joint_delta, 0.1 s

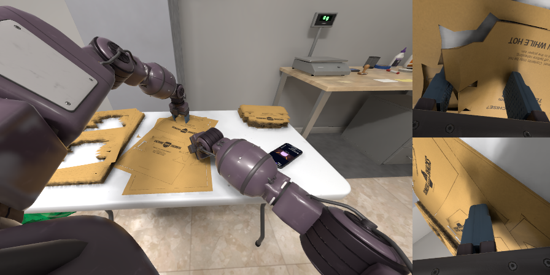R joints 106 -2 -66 63 -133 50 -75, 630 395 17, 20 67 -72, -22 -68 -70, 0. L joints -53 135 46 52 137 -50 4, 756 645 16, 13 5 -99, 37 -93 0, 64. Torso joints 63. Camera 329 56 417, 59 54 -60, 68 -74 0

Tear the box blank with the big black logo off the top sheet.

R505497501492507505495501 L490508503497507511501491 T497
